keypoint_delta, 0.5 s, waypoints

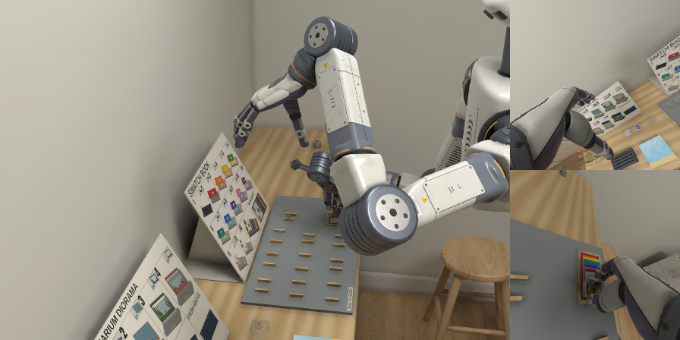R 224 967 1754, -1 100 1, 62 0 79, 10, tips 13 34 124, 23 58 124, 6 59 125, -10 43 56, -22 41 51. L 25 467 1131, 0 100 0, 98 0 -19, 96, tips 15 12 123, 21 -106 124, 4 -106 125, -13 -107 122, -28 -104 102. Base. Camera 1015, -1 42 91, 100 2 0

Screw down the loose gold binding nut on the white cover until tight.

R499500500508500506498500490t504506498i499498499m500498499r500500500l501499501 L501500501 B500500500
